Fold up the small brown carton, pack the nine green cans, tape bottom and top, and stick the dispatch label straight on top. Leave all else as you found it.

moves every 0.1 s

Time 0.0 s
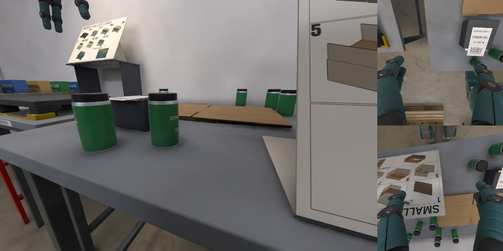C517 R528457291499600501410499544126t500425646i512574647m488574647e592419257 L425460345500600500590500456126t500575645i512426647m488426647e387421283 E526516

hold
E490504
E465513
E435524
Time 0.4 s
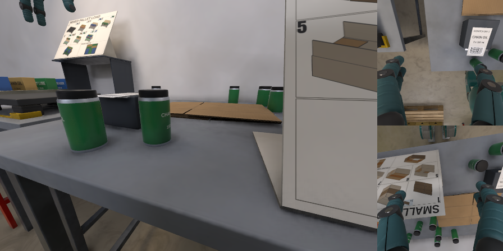C518 R523456294499600501407499537126t500425646i512574647m488574647e589418264 L416459339500600500593500463126t500575645i512426647m488426647e383421274 E521518

E414532
E413532
E434524
hold
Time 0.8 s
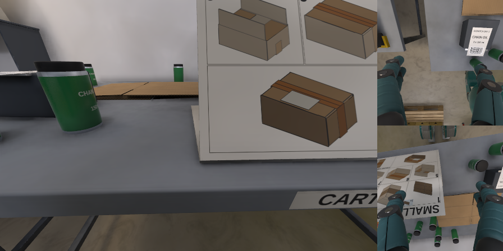C525 R501454298499600501400499506126t500425646i512574647m488574647e573415291 L385456308500600500600500494126t500575645i512426647m488426647e374418237 E503525

hold
hold
hold
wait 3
R500498500 L500498500
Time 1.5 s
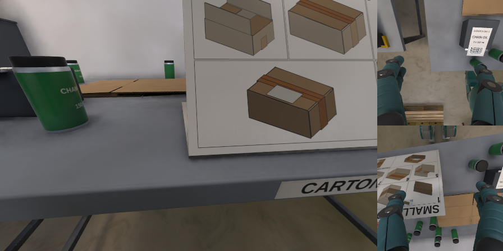C526 R497453299499600501400499500126t500425646i512574647m488574647e569415295 L380456301500600500600500500126t500575645i512426647m488426647e373418230 E500526

R500493499e497504506 L500493500e497498501
R500487499e495503509 L500487499e494495501
R499482500501500500500e495497507 L500482499501500500500e494490501
R500477499e494492504 L500477500e496487502
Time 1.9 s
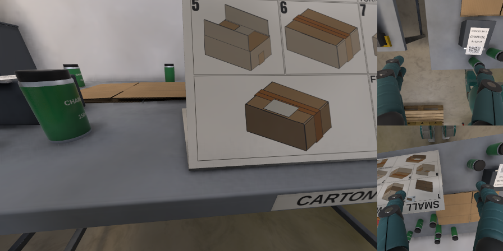C526 R497452298499600501400499500126t500425646i512574647m488574647e568419297 L380455301500600501600500500126t500575645i512426647m488426647e372420230 E500526

R500473499e494489502 L500473499e497485504
R500476500e495486501 L500476499e497484503
R500478500e497484499 L500477500e497482501
R500478499501500500500e498482498 L500478500e498480500
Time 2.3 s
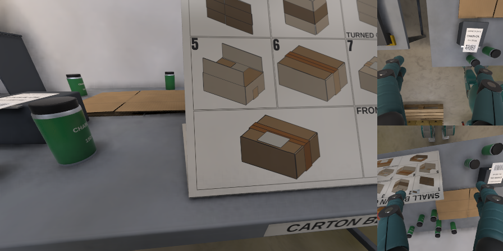C526 R497451297499600502400499500126t500425646i512574647m488574647e566423296 L380453299500600501600500500126t500575645i512426647m488426647e371422230 E500526

R500476499e498481497 L500476499501500500500e499479499
R500478499e498481496 L500478499e500478497
R500479499e499482496 L500479499e501476497
R500479499e499481495 L500479499e503473496
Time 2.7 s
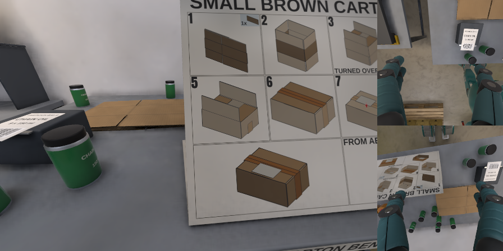C526 R497451295499600502400499501126t500425646i512574647m488574647e565424294 L380454298500600502600500500126t500575645i512426647m488426647e371421228 E500526

R500479499e499480493 L500478499e505470494
R500479499501500500500e499481492 L500478499501500500500e507467493
R500479499e499481491 L500478499e509464492
R500480500e499481490 L499480499e512462493
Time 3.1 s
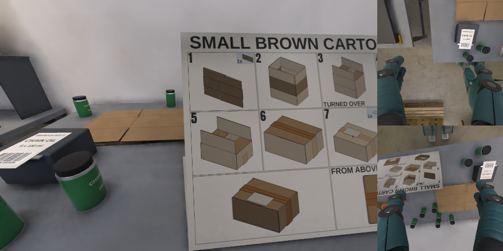C526 R497454293499600503400499500126t500425646i512574647m488574647e564428288 L380456296500600503600500499126t500575645i512426647m488426647e374420223 E500526

R500481501e498483489 L499481500e514463494
R500485502499500500500e497487489 L500484502500500500500e515465497
R499490502e497490487 L500490503499500500500e517467499
R500497503499500500500e498497490 L500497503e515476502
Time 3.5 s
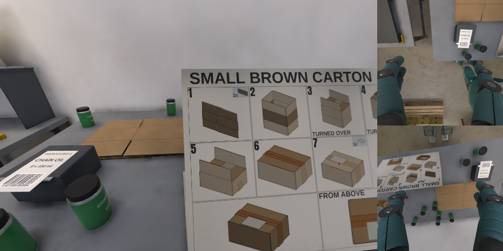C526 R497458292499600502400499500126t500425646i512574647m488574647e563433282 L380460295500600502600500499126t500575645i512426647m488426647e381415221 E500526

R500503504498500500500e498504497 L500503503499500500500e508491504
Re499506503 L499505503
hold
L499497499
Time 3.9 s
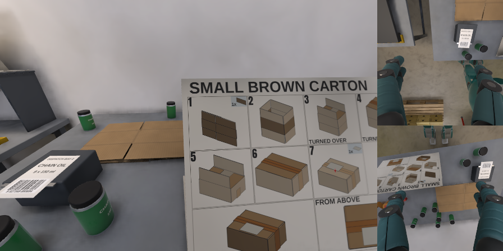C526 R497463294499600500400499501126t500425646i512574647m488574647e563438282 L380465297500600500600500499126t500575645i512426647m488426647e383416222 E500526

hold
hold
B504496498
B510490494
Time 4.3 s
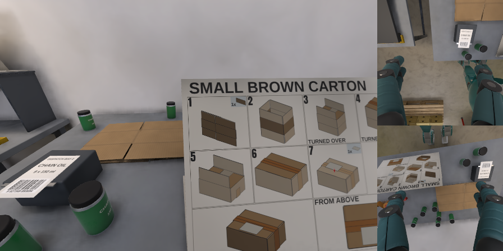C526 R497462293499600501400499501126t500425646i512574647m488574647e563438282 L380465296500600501600500499126t500575645i512426647m488426647e383417222 E500526

B516484490
B521478487
B526474485
B529470482
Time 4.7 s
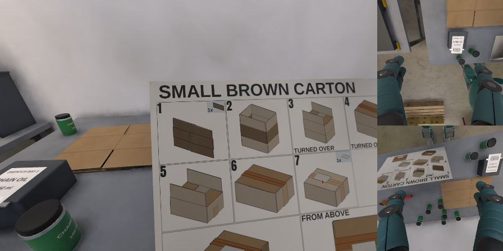C526 R497462293499600501400499501126t500425646i512574647m488574647e565438283 L380465296500600500600500499126t500575645i512426647m488426647e384417224 E500526

B532467480
B534465479
B534464479
B534465479
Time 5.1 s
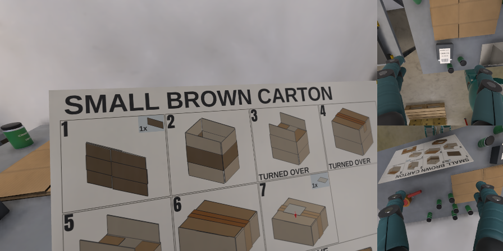C526 R497462293499600500400499501126t500425646i512574647m488574647e563438282 L380465296500600500600500499126t500575645i512426647m488426647e383417222 E500526

B533467480
B530469482
B526472484
B522477486
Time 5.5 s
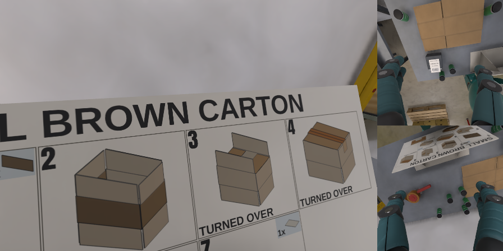C526 R497462293499600500400499501126t500425646i512574647m488574647e563438281 L380465296500600500600500499126t500575645i512426647m488426647e383416222 E500526

B518483489
B512488493
B506494496
hold
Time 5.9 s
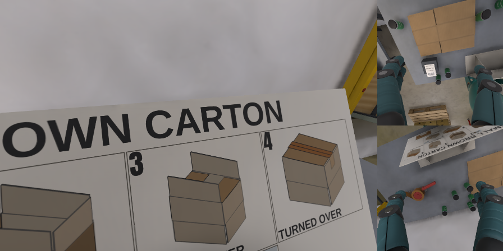C526 R497462293499600500400499501126t500425646i512574647m488574647e563438281 L380464296500600500600500499126t500575645i512426647m488426647e383416222 E500526

hold
hold
hold
hold
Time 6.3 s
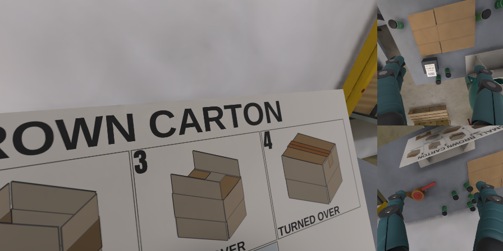C526 R497462293499600501400499501126t500425646i512574647m488574647e563438282 L380465296500600501600500499126t500575645i512426647m488426647e383417222 E500526

hold
hold
R499501499500501500500t500501500i500499500m500499500
R498504497497506502500t500509500i500491500m500491500e504498499
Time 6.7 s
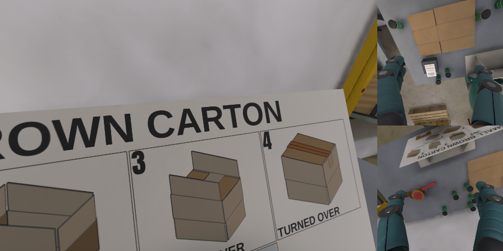C526 R497462293499600501400499501126t500425646i512573647m488573647e563438282 L380464296500600501600500499126t500575645i512426647m488426647e383417222 E500526

R496508494493513503500t500512500i500488500m500488500e508495497
R494512492490520505500t500511500i500489500m500489500e510497498
R493515490487525505500t500508499i500490499m500490499e511506501 L500500500
R492518491486527504500t500506500i500489500m500489500e509513504
